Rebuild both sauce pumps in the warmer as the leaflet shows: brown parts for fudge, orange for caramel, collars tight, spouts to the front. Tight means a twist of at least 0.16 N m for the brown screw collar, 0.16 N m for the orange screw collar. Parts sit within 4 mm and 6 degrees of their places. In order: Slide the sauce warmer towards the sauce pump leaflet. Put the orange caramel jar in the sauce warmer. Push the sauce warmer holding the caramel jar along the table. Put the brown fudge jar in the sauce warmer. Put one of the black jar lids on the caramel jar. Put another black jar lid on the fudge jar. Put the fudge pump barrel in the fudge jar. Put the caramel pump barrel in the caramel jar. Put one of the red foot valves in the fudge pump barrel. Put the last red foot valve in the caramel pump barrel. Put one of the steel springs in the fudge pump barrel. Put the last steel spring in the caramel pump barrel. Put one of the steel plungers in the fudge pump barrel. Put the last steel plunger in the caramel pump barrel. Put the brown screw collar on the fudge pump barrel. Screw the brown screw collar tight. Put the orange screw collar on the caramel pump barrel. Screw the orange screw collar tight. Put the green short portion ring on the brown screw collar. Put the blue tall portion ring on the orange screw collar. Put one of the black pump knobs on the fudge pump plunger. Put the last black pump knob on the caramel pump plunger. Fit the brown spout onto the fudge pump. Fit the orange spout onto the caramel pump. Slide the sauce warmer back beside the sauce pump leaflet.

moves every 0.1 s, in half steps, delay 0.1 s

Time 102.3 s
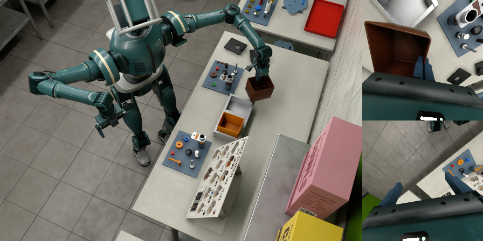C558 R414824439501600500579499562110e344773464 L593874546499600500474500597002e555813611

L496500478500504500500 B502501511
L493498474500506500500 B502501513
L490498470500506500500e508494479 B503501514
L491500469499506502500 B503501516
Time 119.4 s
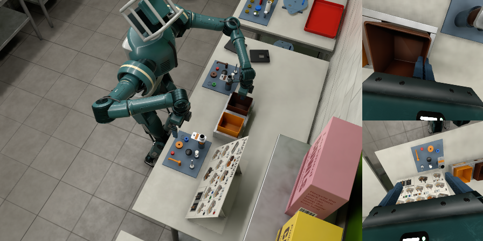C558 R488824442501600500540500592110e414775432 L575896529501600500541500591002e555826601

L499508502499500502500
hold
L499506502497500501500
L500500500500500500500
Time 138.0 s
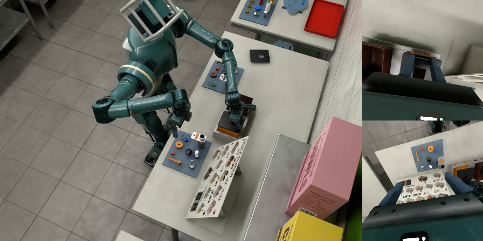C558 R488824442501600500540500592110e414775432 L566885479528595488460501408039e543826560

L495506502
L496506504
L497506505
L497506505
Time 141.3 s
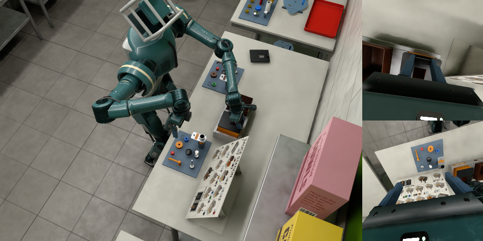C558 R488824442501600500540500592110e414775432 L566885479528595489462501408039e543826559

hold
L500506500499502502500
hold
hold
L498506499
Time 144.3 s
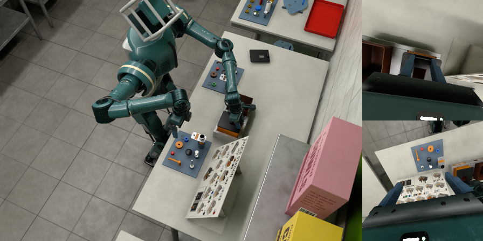C558 R488824442501600500540500592110e414775432 L566885480528595489462501408039e543826560

L501506503
L503506504
L502506505
L503506504
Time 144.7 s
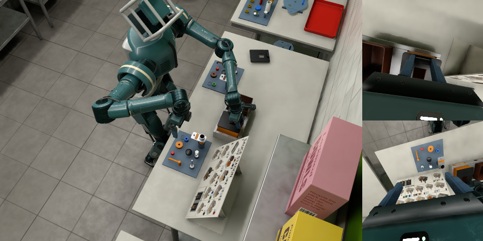C558 R488824442501600500540499592110e414775432 L566885480528595489462500408039e543826561

L504506504
L505506503
L507506504
L509506505
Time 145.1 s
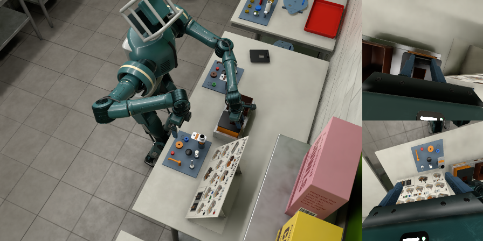C558 R487824442501600500540499592110e414775432 L566885480527595489462500408039e543826561

L512506504
hold
L511506505
L511506505
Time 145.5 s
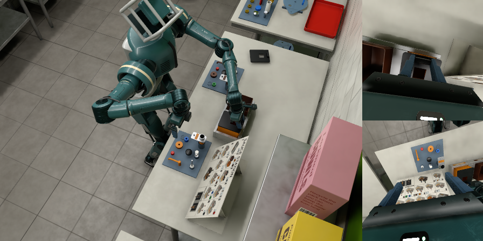C558 R487824442501600500540499592110e414775432 L567885480527596488462499408039e543826560

L513506505
hold
L512506504
L510506503500498496500
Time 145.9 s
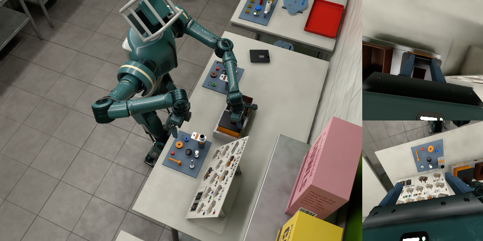C558 R487824442501600500540499592110e414775432 L567885480526596488461499408039e543826560

L508506502
L506506501
L504506500499500497500
L504506502499502497500
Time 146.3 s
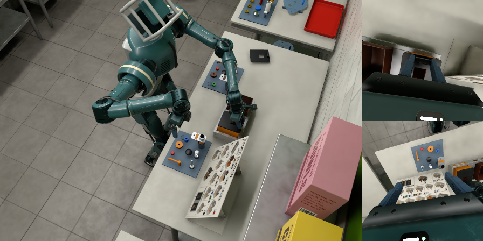C558 R488824442501600500540500592110e414775432 L567885480527596488461500408039e543826560

L502504501
L504504502500502500500
L504506500
L503506499500500500500
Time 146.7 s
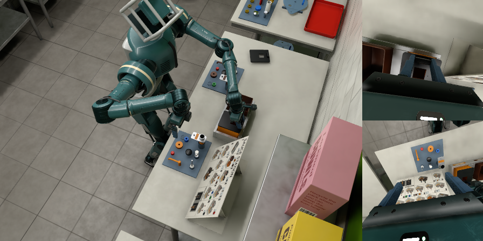C558 R488824442501600500540499592110e414775432 L567885480527596488461500408039e543826560

L502506501498496499500
L502506501498494499500
hold
hold
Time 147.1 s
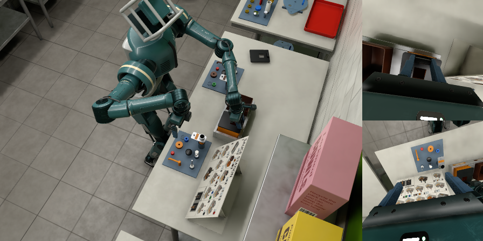C558 R488824442501600500540500592110e414775432 L567885480528595489462500407039e543826560

L502506501499500502500
L502506501499504502500
L502506501499506502500
L500504500499506502500
L503506499
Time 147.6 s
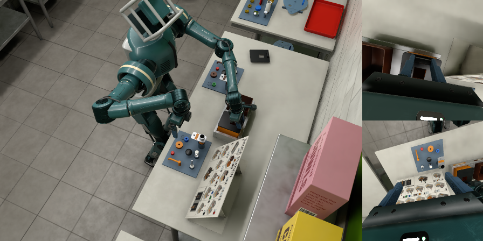C558 R488824442501600500540499592110e414775432 L566885480528595488460500408039e543826560

L504506497
hold
L504506497
L502504496
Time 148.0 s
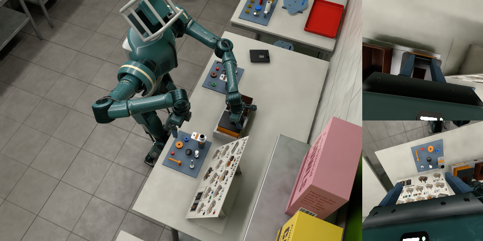C558 R488824442501600500540500592110e414775432 L567885479527596489459501409039e543826560

L503504495
L502506492
hold
L500504491
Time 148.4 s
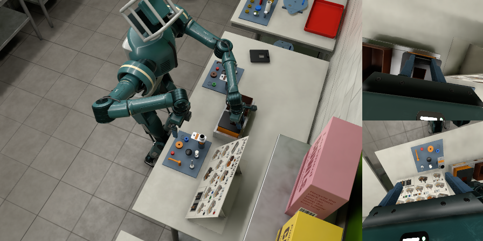C558 R488824442501600500540500592110e414775432 L567885479527596489459501409039e542826559

L498504490
L500506491
L497504492
hold
L496504494496500498500
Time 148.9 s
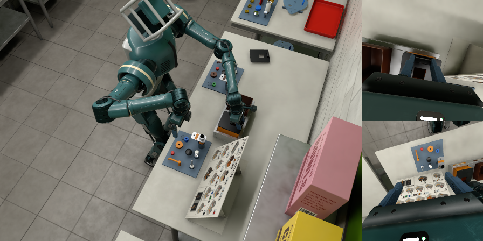C558 R488824442501600500540500592110e414775432 L566885479527596489459501409039e542826558

L496504496496498498500
L496504498497496501500
L498504499
L497504501
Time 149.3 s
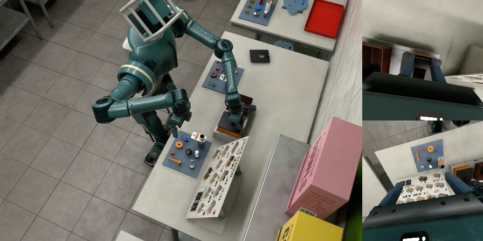C558 R488824442501600500540500592110e414775432 L566885479528595489461501408039e542826559

L497506501499500502500
L499506502499502502500
L499506502499504502500
L498506499
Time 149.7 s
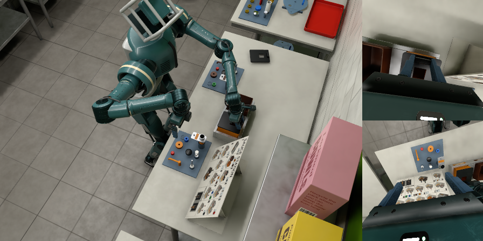C558 R488824442501600500540499592110e414775432 L566885479528595488460501409039e543826560

L498506499
hold
L496506500
L494504499
L494506499
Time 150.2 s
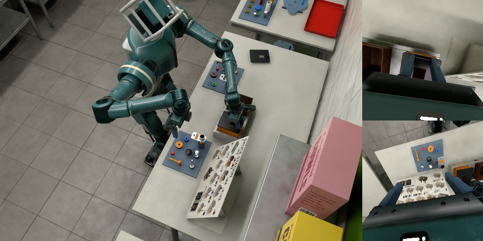C558 R488824442500600500540500592110e414775432 L566885479528595488459501409039e543826560

L491506500
hold
L491506500
L488504501
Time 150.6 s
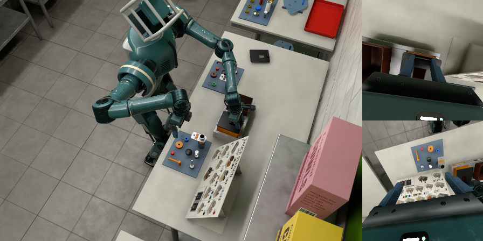C558 R488824442500600500540500592110e414775432 L565885479528595488459501409039e543826560

L487506503
L487506503
L490506502498500504500
L493506501498498504500
L495506497498496504500
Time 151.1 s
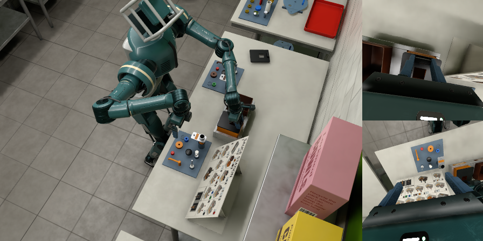C558 R488824442500600500540500592110e414775432 L565885479529595488461501408039e543826560

L497506496498494504500
L497504496
L497504496499498502500
hold
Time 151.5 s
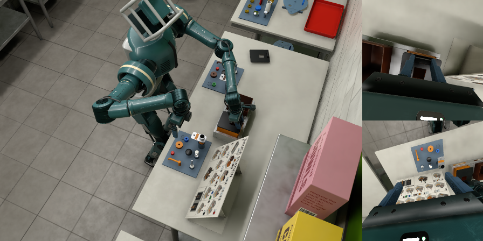C558 R488824442500600500540500592110e414775432 L566885479528595489462501407039e543826560

hold
L498504499499498502519
hold
L500504500
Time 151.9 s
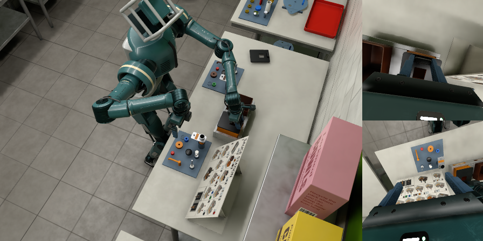C558 R488824442501600500540500592110e414775432 L566885479528595489462500407050e543826560

hold
hold
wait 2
L498490499
L500472504
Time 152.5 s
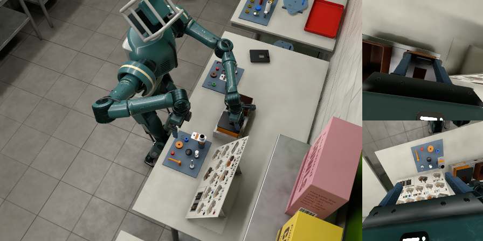C558 R488824442500600500540500592110e414775432 L565885479528596489463500407058e543825560

L504450522
L510442543498498499500
L519464568500494500500
L527494588500494500500
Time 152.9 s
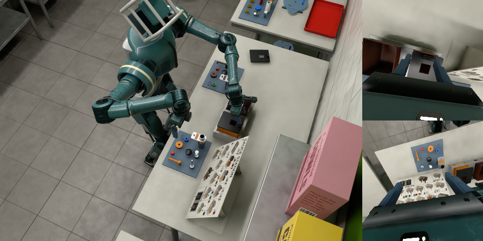C558 R488824442501600500540499592110e414775432 L568875488528595489465500407058e549821569

L534506596500494500500
L539508600501494503500
L537506600501494503500
L538504598500494500500
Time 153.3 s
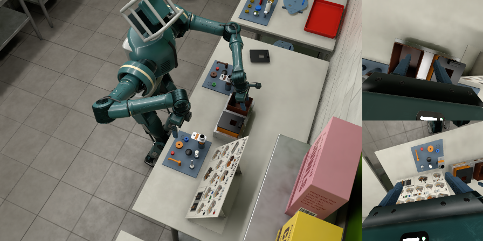C558 R488824442501600500540499592110e414775432 L576876510528595490469499405058e555822590

L536502597500494500500
L533504598502494501500
L533504598502492501500
L533502595500492500500
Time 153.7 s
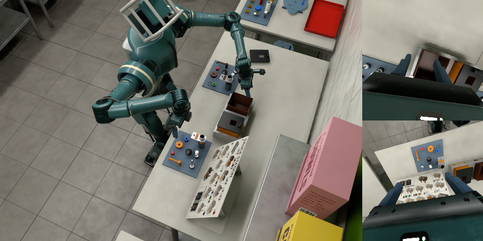C558 R488824442501600500540499592110e414775432 L583876532529595491474499404058e555822610

L533504595500494500500
L534508596502494501500
L534510596502494501500
L534508596500494500500
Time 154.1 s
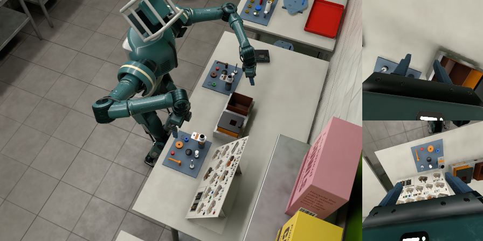C558 R488824442501600500540499592110e414775432 L591878553529595493478500402058e551822628

L535508599500494500500e472490569
L534510596500494500500
L537512595500492500500
L540514594500492500500
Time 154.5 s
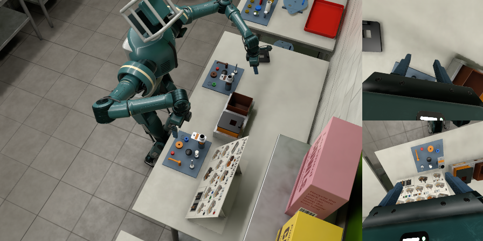C558 R488824442501600500540499592110e414775432 L599880574529595494483499401058e545820642

L541518592500492500500
L541524591500492500500
L544528590501492498500
L543530587501492498500
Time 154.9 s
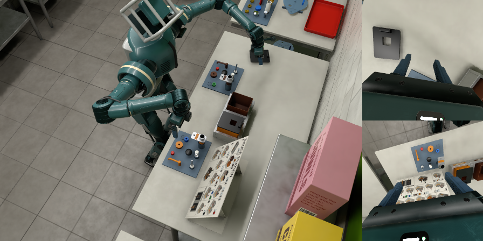C558 R488824442501600500540499592110e414775432 L608885595530595496489499401058e540821649

L546530586500492500500
L549530585502492501500e496500503
L549528585500492500500
L544530581501492498500
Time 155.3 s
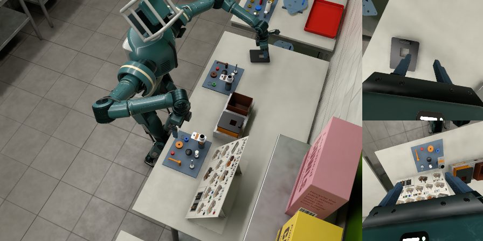C558 R488824442501600500540500592110e414775432 L619892614530595498495499400058e539822650

L537548568501494498500
L528564550
L518558527500498500500
L509540509
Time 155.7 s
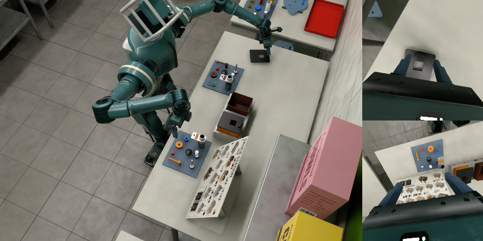C558 R488824442500600500540500592110e414775432 L625902625530595499498499400058e540826648

L504520502
hold
hold
L500500500500500500503
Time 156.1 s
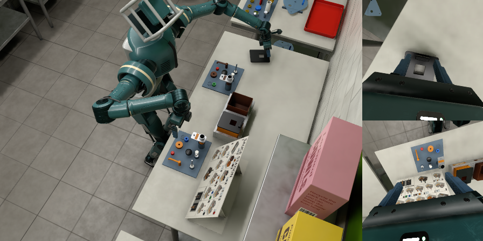C558 R488824442501600500540499592110e414775432 L625906625530595499498499400058e541828646

L501504498
L501508498503500499495
L501512498
L499512497
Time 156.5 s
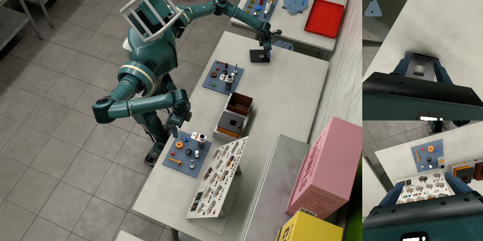C558 R488824442500600500540500592110e414775432 L626907625530595500498500400056e541829645

L501512498
L501510498
L501510498
L500510500
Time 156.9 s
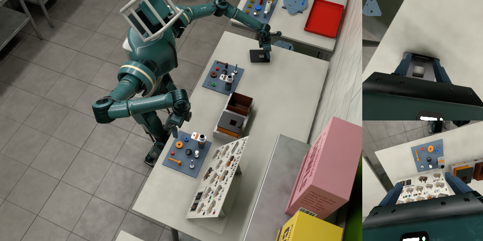C558 R488824442500600500540500592110e414775432 L626910625530595500498500400056e542830644

L500512500
L500512500
L500508500
L500504500
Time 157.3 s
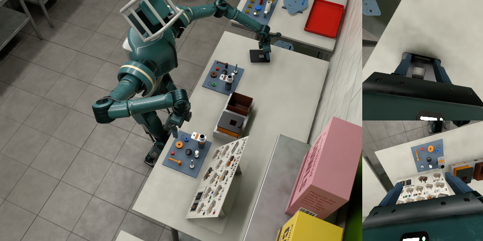C558 R488824442500600500540500592110e414775432 L626912625530595500498500400056e542831643

hold
hold
L500500500500500500460
L500500500500500500460
L500500500500500500460
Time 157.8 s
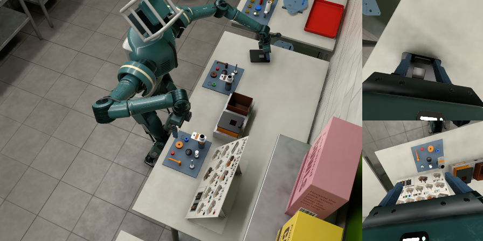C558 R488824442500600500540500592110e414775432 L626912625530595500498500400049e542831643

L500500500500500500460
L500500500500500500490
L500500500500500500490
L500500500500500500490
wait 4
L499488497
